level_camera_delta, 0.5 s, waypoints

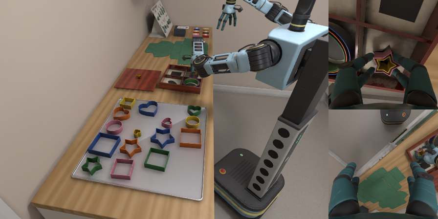R 415 428 1422, 0 100 0, -78 0 -63, 112, tips 19 -66 131, 19 66 131, -19 66 131, -19 -66 131. L 206 699 1267, 0 100 0, 4 0 100, 36, tips 18 26 130, 19 -27 131, -19 -26 131, -19 26 131. Base. Camera 1589, 0 63 78, 100 0 0

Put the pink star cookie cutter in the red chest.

R500500500 L500502499500500500505t500502500i500497500m500497500r500502500 B500500500
